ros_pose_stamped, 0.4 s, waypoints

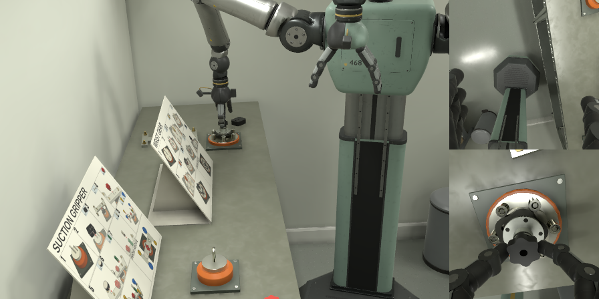R -112 -570 90, 0 0 -100, -98 -21 0, 29, tips 0 -25 145, 23 100 131, 0 22 147, -23 100 132. L 482 -55 452, 0 0 -100, 0 -100 0, 126, tips 0 76 145, 23 -74 147, 0 -74 147, -23 -74 147. Base. Camera 1693 52 826, -86 -30 -41, -30 95 -5
right_pose: {position: {x: -0.1119, y: -0.5702, z: 0.0897}, orientation: {x: -0.778, y: 0.628, z: 0.000, w: 0.001}}
right_gripper: {position: 0.0292}
right_thumb: {thumb_x: 0.0000, thumb_y: -0.0251, thumb_z: 0.1447}
right_index: {index_x: 0.0230, index_y: 0.1003, index_z: 0.1313}
right_middle: {middle_x: 0.0000, middle_y: 0.0218, middle_z: 0.1469}
right_ring: {ring_x: -0.0230, ring_y: 0.0999, ring_z: 0.1316}
left_pose: {position: {x: 0.4819, y: -0.0547, z: 0.4516}, orientation: {x: -1.000, y: 0.000, z: 0.001, w: 0.001}}
left_gripper: {position: 0.1261}
left_thumb: {thumb_x: 0.0000, thumb_y: 0.0757, thumb_z: 0.1449}
left_index: {index_x: 0.0230, index_y: -0.0741, index_z: 0.1465}
left_middle: {middle_x: 0.0000, middle_y: -0.0741, middle_z: 0.1465}
left_ring: {ring_x: -0.0230, ring_y: -0.0741, ring_z: 0.1465}
base: {forward: 0.0000, left: 0.0000, turn_left: 0.000}

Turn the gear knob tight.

right_pose: {position: {x: -0.1126, y: -0.5696, z: 0.0892}, orientation: {x: -0.613, y: 0.790, z: 0.001, w: 0.001}}
right_gripper: {position: 0.0103}
right_thumb: {thumb_x: 0.0000, thumb_y: -0.0044, thumb_z: 0.1366}
right_index: {index_x: 0.0230, index_y: 0.0941, index_z: 0.1365}
right_middle: {middle_x: 0.0000, middle_y: -0.0098, middle_z: 0.1312}
right_ring: {ring_x: -0.0230, ring_y: 0.0947, ring_z: 0.1358}
left_pose: {position: {x: 0.4815, y: -0.0547, z: 0.4516}, orientation: {x: -1.000, y: 0.000, z: 0.001, w: 0.001}}
base: {forward: -0.0005, left: -0.0001, turn_left: 0.000}
